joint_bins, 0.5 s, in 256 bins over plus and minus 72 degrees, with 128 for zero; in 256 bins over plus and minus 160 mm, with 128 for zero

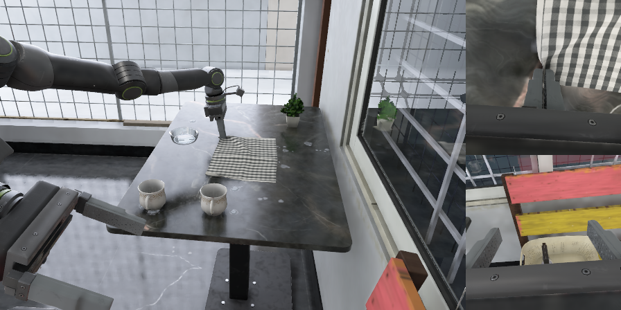R joints 30 29 140 17 -99 26, 547 -270 990, 93 0 -38, 0 -100 0, 110. L joints 48 51 22 43 -79 -39, 580 653 715, 17 -3 -98, -3 -100 3, 2. Torso joints 567. Camera 689 -575 1288, -5 88 -47, 100 6 1

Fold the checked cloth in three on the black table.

128 128 128 128 128 128 255 115 127 158 124 121 151 4 128
